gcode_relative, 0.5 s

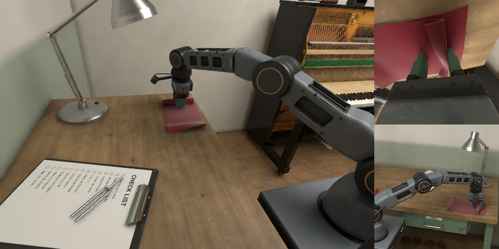R 612 337 25, 12 0 -99, 99 -2 12, 44. Camera -117 518 412, 80 -24 -55, -25 -97 6

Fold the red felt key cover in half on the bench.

G91 G1 X12.3 Y-0.3 Z0.3
